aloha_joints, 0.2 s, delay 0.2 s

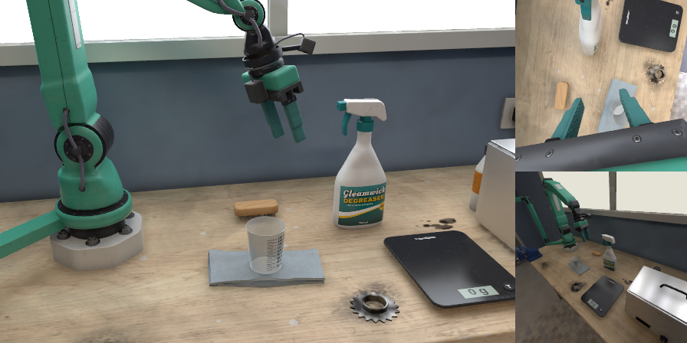R joints -37 -9 125 45 -31, 289 220 226, 25 19 -95, 91 -39 16, 56. Camera 746 -544 522, -52 76 -39, 83 56 0
[-0.651, -0.155, 2.187, 0.789, -0.541, 0.51]

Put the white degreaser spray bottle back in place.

[-0.779, -0.021, 1.989, 0.736, -0.049, 0.51]
